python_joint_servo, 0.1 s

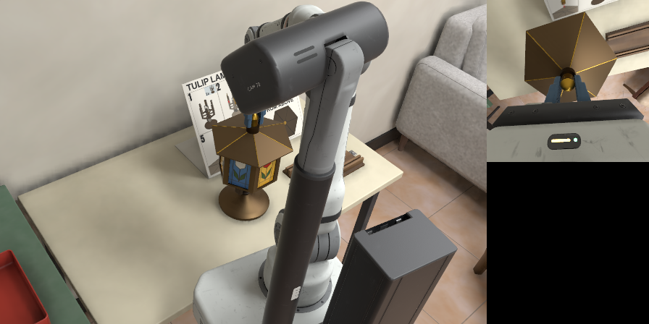R joints 12 2 122 0 56 167, 431 -82 1049, 0 0 -100, 2 -100 0, 25. Torso joints 479. Base. Camera -428 477 1826, 63 -40 -67, -47 -88 8
arm.servo_j([0.217, 0.037, 2.126, -0.003, 0.980, 2.908])
arm.gripper.move(0.025)
torso.move(0.479)
base.move(0.000, 0.000, 0.000)

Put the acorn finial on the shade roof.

arm.servo_j([0.220, 0.041, 2.122, -0.003, 0.980, 2.915])
arm.gripper.move(0.021)
base.move(0.000, 0.000, -0.001)
